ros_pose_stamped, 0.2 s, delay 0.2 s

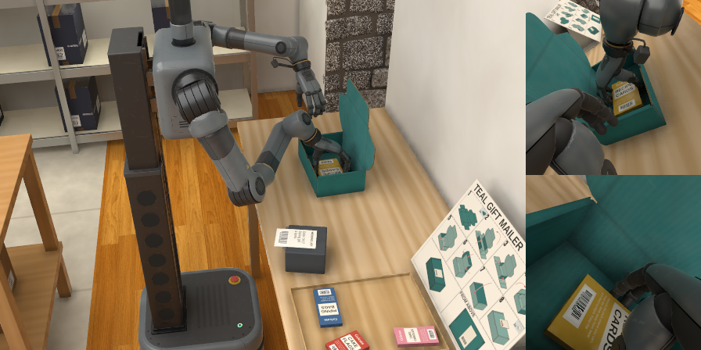R 494 25 819, 4 -10 -99, 100 7 3, 80, tips 15 -2 123, 28 95 125, 6 95 125, -16 90 121. L 449 230 942, 0 2 -100, -36 93 1, 72, tips 17 -2 124, 28 -91 125, 6 -91 125, -17 -91 121. Base. Camera 91 -1681 2021, 8 81 -57, 99 -12 -3
right_pose: {position: {x: 0.4941, y: 0.0253, z: 0.8193}, orientation: {x: 0.682, y: 0.729, z: -0.024, w: 0.051}}
right_gripper: {position: 0.0804}
right_thumb: {thumb_x: 0.0152, thumb_y: -0.0021, thumb_z: 0.1233}
right_index: {index_x: 0.0279, index_y: 0.0945, index_z: 0.1249}
right_middle: {middle_x: 0.0056, middle_y: 0.0952, middle_z: 0.1249}
right_ring: {ring_x: -0.0165, ring_y: 0.0901, ring_z: 0.1209}
left_pose: {position: {x: 0.4485, y: 0.2301, z: 0.9417}, orientation: {x: -0.184, y: 0.983, z: 0.008, w: 0.001}}
left_gripper: {position: 0.0719}
left_thumb: {thumb_x: 0.0166, thumb_y: -0.0023, thumb_z: 0.1238}
left_index: {index_x: 0.0276, index_y: -0.0906, index_z: 0.1248}
left_middle: {middle_x: 0.0056, middle_y: -0.0909, middle_z: 0.1246}
left_ring: {ring_x: -0.0166, ring_y: -0.0911, ring_z: 0.1211}
base: {forward: 0.0000, left: 0.0000, turn_left: 0.000}

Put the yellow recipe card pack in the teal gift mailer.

right_pose: {position: {x: 0.4939, y: 0.0252, z: 0.8154}, orientation: {x: 0.682, y: 0.729, z: -0.023, w: 0.050}}
right_gripper: {position: 0.0889}
right_thumb: {thumb_x: 0.0159, thumb_y: -0.0071, thumb_z: 0.1232}
right_index: {index_x: 0.0286, index_y: 0.1002, index_z: 0.1248}
right_middle: {middle_x: 0.0056, middle_y: 0.1006, middle_z: 0.1248}
right_ring: {ring_x: -0.0170, ring_y: 0.0954, ring_z: 0.1209}
left_pose: {position: {x: 0.4493, y: 0.2302, z: 0.9412}, orientation: {x: -0.184, y: 0.983, z: 0.008, w: 0.000}}
left_thumb: {thumb_x: 0.0167, thumb_y: -0.0022, thumb_z: 0.1238}
left_index: {index_x: 0.0279, index_y: -0.0908, index_z: 0.1248}
left_middle: {middle_x: 0.0056, middle_y: -0.0911, middle_z: 0.1246}
left_ring: {ring_x: -0.0169, ring_y: -0.0913, ring_z: 0.1211}
